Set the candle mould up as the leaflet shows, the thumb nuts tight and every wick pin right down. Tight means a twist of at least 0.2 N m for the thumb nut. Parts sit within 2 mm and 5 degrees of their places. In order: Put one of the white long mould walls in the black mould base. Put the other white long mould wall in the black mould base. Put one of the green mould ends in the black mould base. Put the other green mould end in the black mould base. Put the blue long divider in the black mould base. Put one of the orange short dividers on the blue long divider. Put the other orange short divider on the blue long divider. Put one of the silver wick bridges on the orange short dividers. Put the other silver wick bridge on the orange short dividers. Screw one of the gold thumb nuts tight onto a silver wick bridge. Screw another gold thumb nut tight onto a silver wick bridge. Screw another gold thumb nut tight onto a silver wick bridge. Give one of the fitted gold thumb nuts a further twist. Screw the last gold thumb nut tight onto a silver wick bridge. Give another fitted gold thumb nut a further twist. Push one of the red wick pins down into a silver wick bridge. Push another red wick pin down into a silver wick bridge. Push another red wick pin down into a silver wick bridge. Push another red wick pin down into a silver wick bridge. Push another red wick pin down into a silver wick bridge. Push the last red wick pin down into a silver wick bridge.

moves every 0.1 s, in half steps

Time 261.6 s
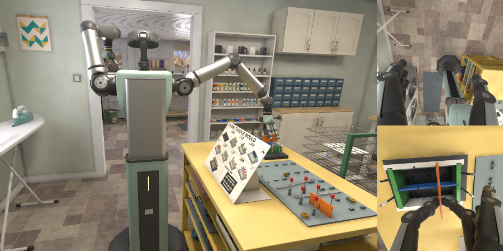C516 R638615618509599494522492403000t500491644i523589640m500508646r477582644e569494613 L355517680500600501597500523126t500576645i523426647m500426647r477426647e353456604

R497504499
R497504497
R499504496
R499502498499500498500
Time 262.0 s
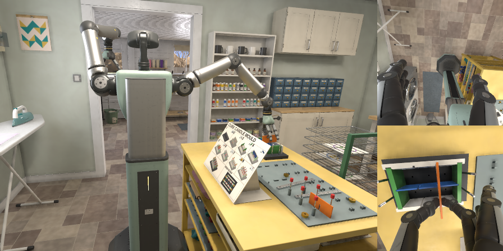C516 R638616618509599494522492403000t500491644i523589640m500508646r477582644e569495614 L354517680500600501597500523126t500576645i523426647m500426647r477426647e353456604

R499500496
R497498497500500500500
R495498498
R495500498
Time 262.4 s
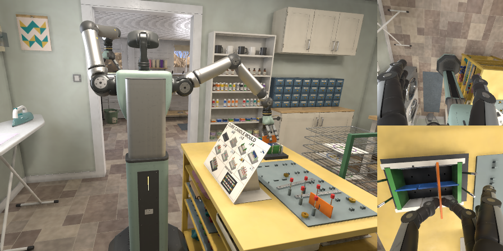C516 R638616618509599494522492403000t500491644i523589640m500508646r477582644e569495614 L354517680500600501597500523126t500576645i523426647m500426647r477426647e353456604

hold
R499500498499500503500
hold
R499500498
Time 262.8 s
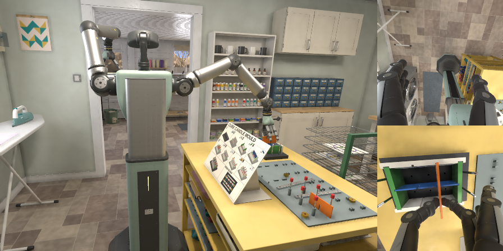C516 R638617618508599493522491403000t500491644i523589640m500508646r477582644e569495614 L354517680500600501597500523126t500576645i523426647m500426647r477426647e353456604

R501500497501500502500
R501500497499500504500
R501502497
hold
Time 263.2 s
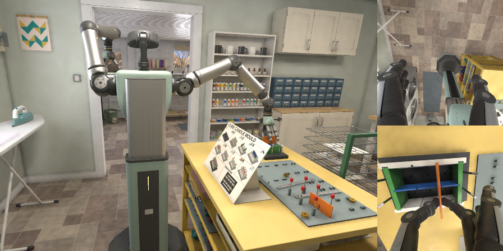C516 R638618618506600493523491403000t500491644i523589640m500508646r477582644e570497614 L354517680500600501597500523126t500576645i523426647m500426647r477426647e353456604

hold
R497498499500500500500
hold
R499500496
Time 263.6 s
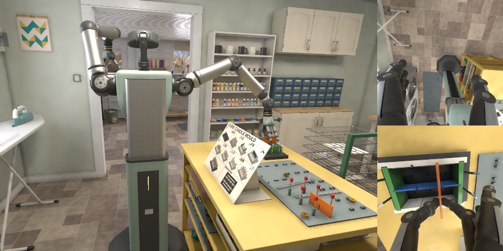C516 R638618618506600492523491403000t500491644i523589640m500508646r477582644e570497614 L354517680500600501597500523126t500576645i523426647m500426647r477426647e353456604

R499512496
R499524496502500499500
R499526496
R499520496
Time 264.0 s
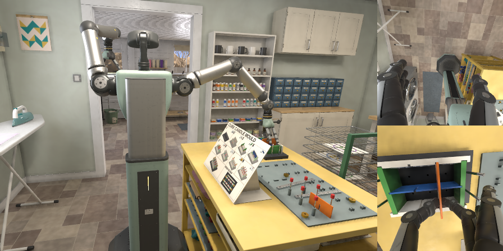C516 R638622618506600493523492403000t500491644i523589640m500508646r477582644e571500614 L355517680500600501597500523126t500576645i523426647m500426647r477426647e353456604

R499516496
R497516497
R497526497
R499536496
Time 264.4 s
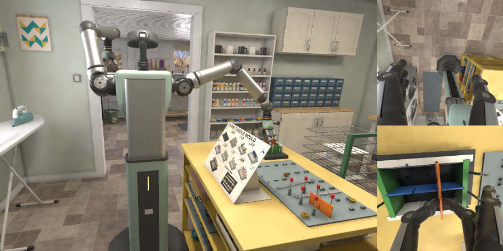C516 R638625618507600493522492403000t500492644i523589640m500508646r477582644e572502615 L354517680500600501597499523126t500576645i523426647m500426647r477426647e353456604

R501534496
R501526496
R499516496
hold
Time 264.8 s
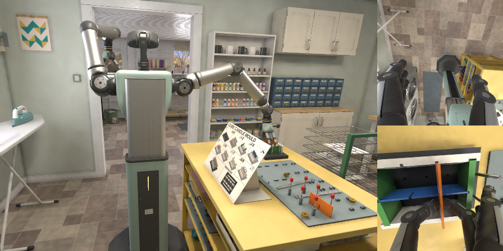C516 R638629618506600493522492403000t500492644i523589640m500508646r477582644e573505615 L354517680500600501597500523126t500576645i523426647m500426647r477426647e353456604

hold
hold
R499502496499500504500
R499498498497500510500
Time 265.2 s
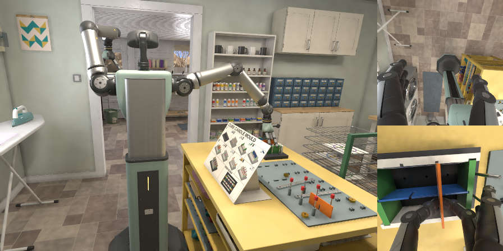C516 R638629618505600493522492403000t500491644i523589640m500508646r477582644e573506615 L354517680500600501597500523126t500576645i523426647m500426647r477426647e353456604

R500496500497500510500
R500492500496502508500
R499494498498502505500
R499496498499500503500
